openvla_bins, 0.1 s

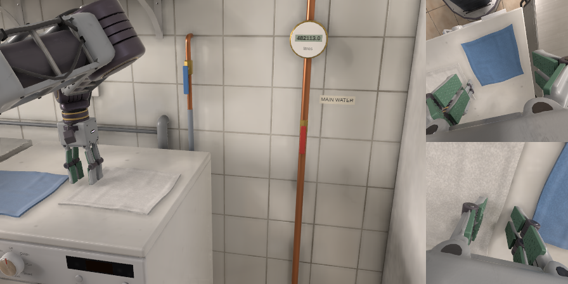R -331 84 1109, 7 95 31, -96 -2 28, 45. L -561 -110 961, 1 94 33, -97 -6 22, 112. Camera 1321, -1 -94 -33

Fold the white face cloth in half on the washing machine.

128 131 129 128 128 128 102 128 128 128 128 128 128 255
